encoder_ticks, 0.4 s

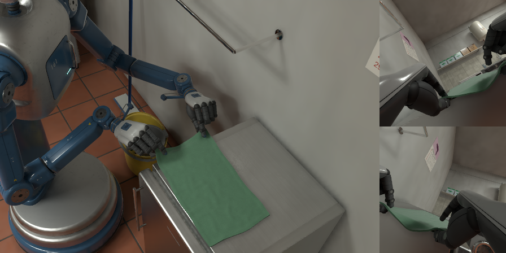R joints -5 11 -50 123 -83 -77 81, 573 -77 882, 79 -23 -56, 45 -39 80, 17, tips 22 38 177, 22 91 179, 9 61 106, -14 57 94, -30 56 85. L joints 9 27 -19 102 109 -32 -70, 716 71 867, 44 -71 -55, -39 40 -83, 0, tips 23 -53 177, 24 -73 178, 9 -64 89, -15 -61 79, -31 -59 73. Torso joints 364. Camera 846 -1044 2176, -11 65 -75, 98 22 4
1992,2178,1480,3444,1100,1172,2975,17,22,38,177,22,91,179,9,61,106,-14,57,94,-30,56,85,2153,2353,1832,3203,3286,1680,1251,0,23,-53,177,24,-73,178,9,-64,89,-15,-61,79,-31,-59,73,364

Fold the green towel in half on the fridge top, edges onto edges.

1990,2177,1478,3438,1095,1172,2981,4,21,46,177,22,79,179,9,61,106,-14,57,93,-30,56,85,2153,2353,1832,3203,3286,1680,1251,0,24,-82,165,30,-43,164,9,-64,89,-14,-61,79,-30,-59,73,364
